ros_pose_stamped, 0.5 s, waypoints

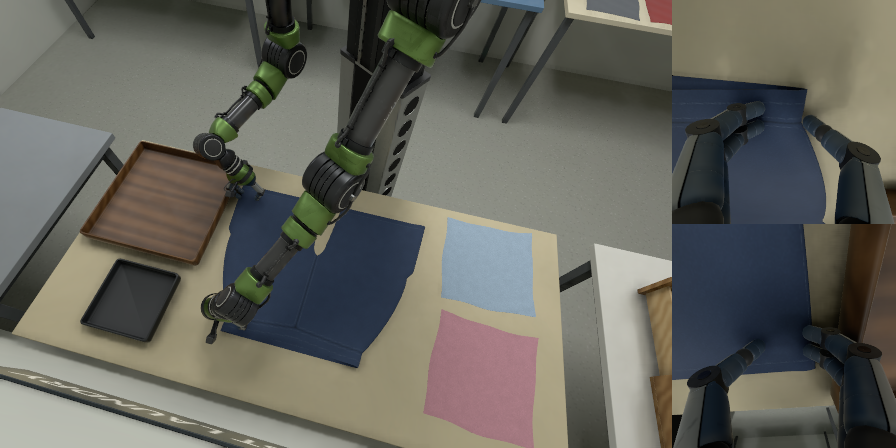R 354 -113 18, 0 0 -100, 54 -84 0, 41, tips 0 -30 145, 12 28 146, -12 28 146. L 633 190 19, 0 0 -100, 54 -84 0, 42, tips 0 30 145, 12 -29 146, -12 -29 146. Base. Camera 591 530 1016, -34 -32 -88, -73 68 3
right_pose: {position: {x: 0.3536, y: -0.1128, z: 0.0177}, orientation: {x: -0.960, y: -0.281, z: 0.001, w: 0.001}}
right_gripper: {position: 0.0410}
right_thumb: {thumb_x: 0.0000, thumb_y: -0.0296, thumb_z: 0.1452}
right_index: {index_x: 0.0115, index_y: 0.0284, index_z: 0.1464}
right_middle: {middle_x: -0.0115, middle_y: 0.0285, middle_z: 0.1464}
left_pose: {position: {x: 0.6325, y: 0.1901, z: 0.0186}, orientation: {x: -0.959, y: -0.284, z: 0.000, w: 0.001}}
left_gripper: {position: 0.0420}
left_thumb: {thumb_x: 0.0000, thumb_y: 0.0300, thumb_z: 0.1454}
left_index: {index_x: 0.0115, index_y: -0.0291, index_z: 0.1464}
left_middle: {middle_x: -0.0115, middle_y: -0.0291, middle_z: 0.1465}
base: {forward: 0.0000, left: 0.0000, turn_left: 0.000}

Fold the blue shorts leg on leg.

right_pose: {position: {x: 0.3502, y: -0.1079, z: 0.0151}, orientation: {x: -0.960, y: -0.280, z: 0.001, w: 0.001}}
right_gripper: {position: 0.0173}
right_thumb: {thumb_x: 0.0000, thumb_y: -0.0224, thumb_z: 0.1452}
right_index: {index_x: 0.0115, index_y: 0.0214, index_z: 0.1465}
right_middle: {middle_x: -0.0115, middle_y: 0.0225, middle_z: 0.1464}
left_pose: {position: {x: 0.6298, y: 0.1949, z: 0.0166}, orientation: {x: -0.959, y: -0.283, z: 0.001, w: -0.001}}
left_gripper: {position: 0.0257}
left_thumb: {thumb_x: 0.0000, thumb_y: 0.0204, thumb_z: 0.1454}
left_index: {index_x: 0.0115, index_y: -0.0225, index_z: 0.1465}
left_middle: {middle_x: -0.0115, middle_y: -0.0225, middle_z: 0.1465}
base: {forward: 0.0002, left: 0.0000, turn_left: 0.000}
